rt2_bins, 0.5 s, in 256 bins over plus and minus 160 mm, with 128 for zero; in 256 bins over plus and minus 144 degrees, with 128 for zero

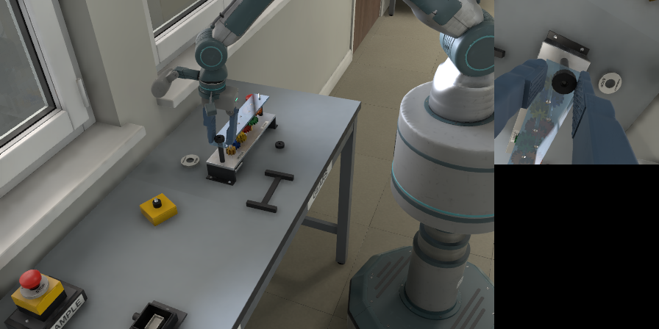R 487 425 130, 9 4 -100, 90 43 10, 34. Base. Camera -342 1108 858, 57 -55 -61, -73 -68 -8

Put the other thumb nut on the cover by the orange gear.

0 129 126 145 128 128 128 158 128 128 128
